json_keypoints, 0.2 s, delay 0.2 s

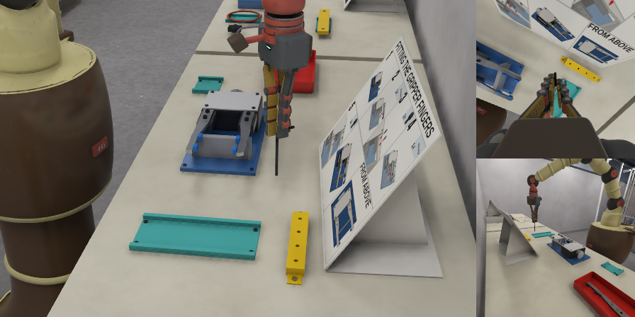R 690 -150 181, -1 0 -100, 70 -71 -1, 4. Base. Camera 984 -1097 691, -32 80 -50, 93 36 -1
{"arm": {"points": [691.3, -150.8, 301.2, 682.0, -141.9, 181.3, 698.8, -158.8, 181.2]}, "base": [0.0, 0.0, 0.000]}

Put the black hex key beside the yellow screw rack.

{"arm": {"points": [722.3, -162.8, 282.0, 712.0, -159.5, 162.0, 731.0, -166.9, 161.9]}, "base": [0.0, 0.1, 0.000]}
